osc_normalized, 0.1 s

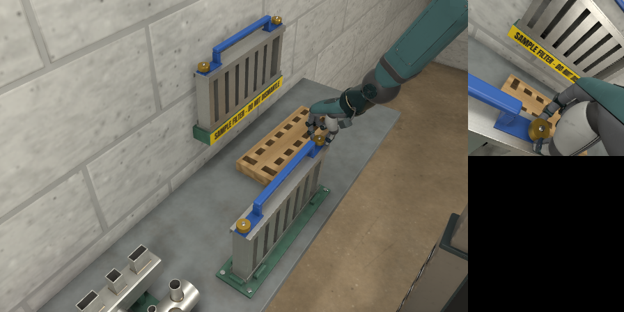R -70 -482 197, 0 0 -100, -29 -96 0, 10, tips 8 30 124, 19 65 125, 6 44 70. Base. Camera 695 -213 844, -61 -42 -67, -58 82 0

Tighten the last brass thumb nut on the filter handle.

[0.000, 0.000, 0.000, 0.000, 0.000, 0.000, 1.00, 0.007, 0.000, 0.000, -0.008, 0.005, 0.000, 0.000, 0.000, 0.000, 0.000, 0.000, 0.000]
